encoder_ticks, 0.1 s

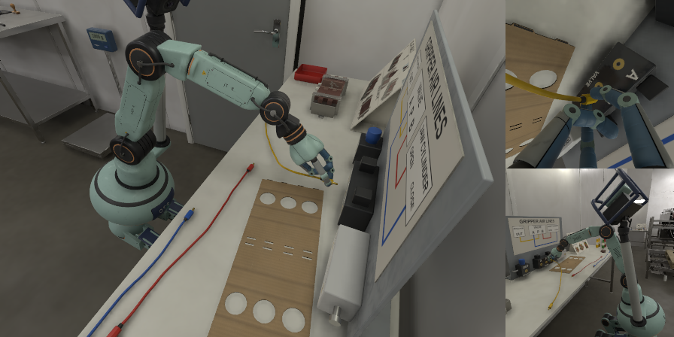R joints -6 8 90 -15 26 12, 664 36 90, 68 -3 -73, 73 8 68, 20, tips 0 29 102, 13 2 145, -13 1 144. Torso joints 36. Base. Camera 678 -542 618, -29 68 -67, 92 40 1
1983,2142,3069,1875,2346,2187,20,0,29,102,13,2,145,-13,1,144,36,0,0,2048

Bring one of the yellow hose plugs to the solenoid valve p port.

1975,2167,3078,1783,2306,2234,5,0,29,102,-3,0,137,4,-1,136,36,0,0,2048
